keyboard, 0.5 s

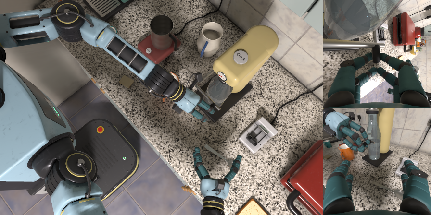R 169 840 78, 18 31 94, 98 -1 -19, 112, tips 19 -66 131, 19 66 131, -19 66 131, -19 -66 131. L 142 841 221, 71 64 -31, 40 -72 -57, 9, tips 18 11 130, 19 -14 131, -19 -7 128, -19 7 128. Camera 986, -1 96 28, 100 1 0

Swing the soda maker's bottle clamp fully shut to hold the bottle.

R> x1 L> d4 s1 k1 x9 thumb 0 2 0 index -1 -1 1 middle 0 -1 0 ring 0 1 0
